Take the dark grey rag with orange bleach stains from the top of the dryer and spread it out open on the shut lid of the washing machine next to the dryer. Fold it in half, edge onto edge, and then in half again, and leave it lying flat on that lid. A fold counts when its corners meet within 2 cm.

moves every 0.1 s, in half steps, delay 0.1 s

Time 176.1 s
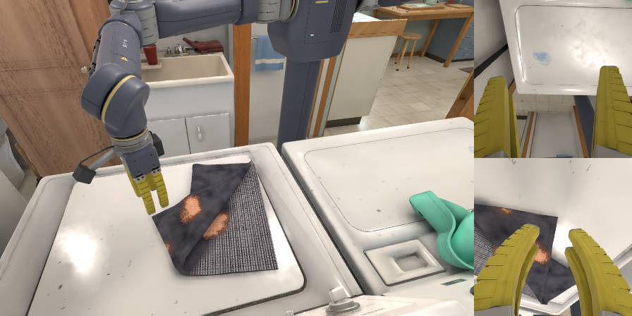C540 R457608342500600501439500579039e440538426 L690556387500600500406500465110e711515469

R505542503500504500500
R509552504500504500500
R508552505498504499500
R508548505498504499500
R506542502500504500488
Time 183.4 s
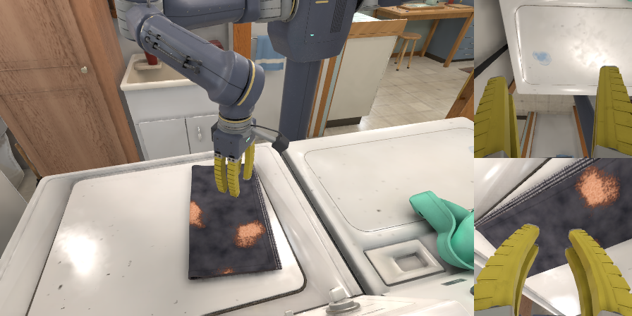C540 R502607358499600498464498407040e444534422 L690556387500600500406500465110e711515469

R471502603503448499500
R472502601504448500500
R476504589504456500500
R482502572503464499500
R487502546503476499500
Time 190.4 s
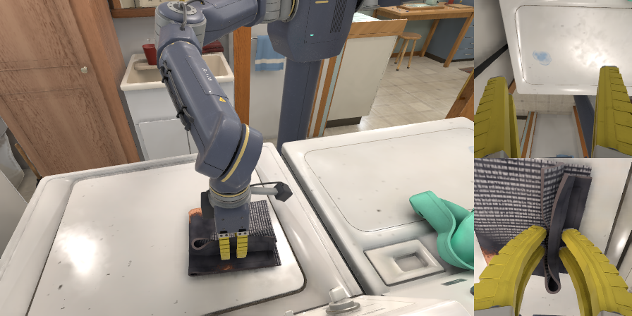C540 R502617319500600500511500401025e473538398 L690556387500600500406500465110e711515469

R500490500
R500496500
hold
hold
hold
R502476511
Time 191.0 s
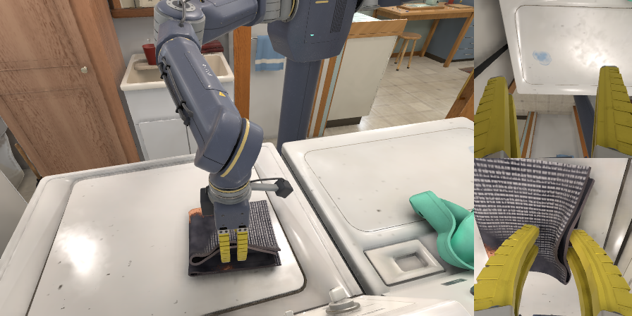C540 R501615319500600500511500401039e473537399 L690556387500600500406500465110e711515469

R505452522500500500506
R509432534e467456521
R512428541502500501512
R517428551502500501500
R520436561502500501505
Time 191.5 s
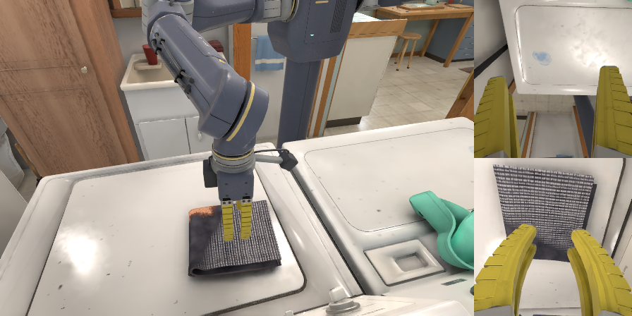C540 R504600327500600499511500401052e464527404 L690556387500600500406500465110e711515469

R522444565
R525448561
R521458552
R517468540
R509482523
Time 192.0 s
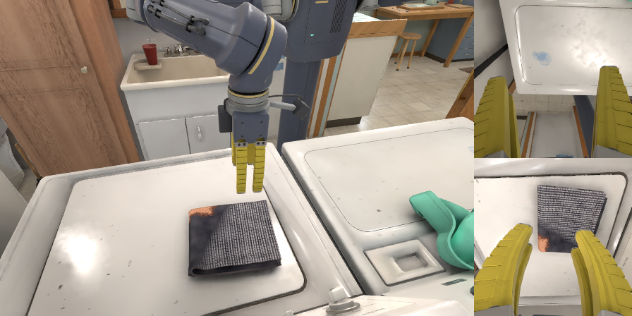C540 R509587341499600499511499401058e457523410 L690556388500600500406500465110e711515469

hold
hold
hold
hold
hold
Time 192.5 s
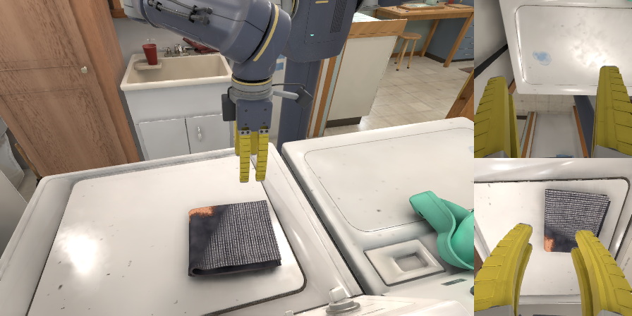C540 R510585344499600500511500401058e456522411 L690556387500600500406500465110e711515469

hold
hold
hold
hold
hold
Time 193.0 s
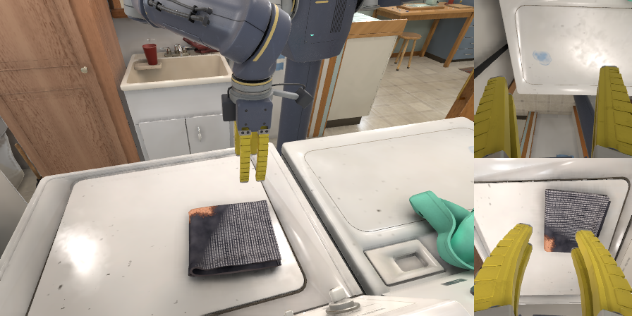C540 R510585344499600500511500401058e456522411 L690556387500600500406500465110e711515469

hold
hold
hold
hold
hold
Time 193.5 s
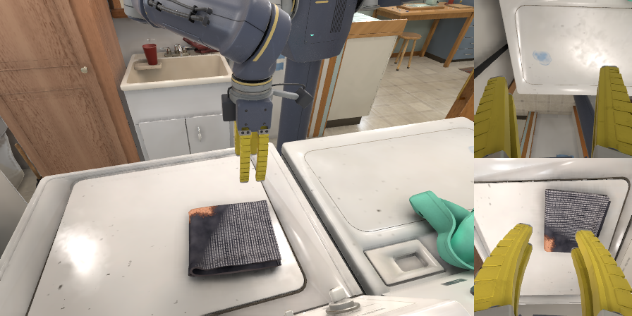C540 R510585344499600500511500401058e456522411 L690556387500600500406500465110e711515469

done
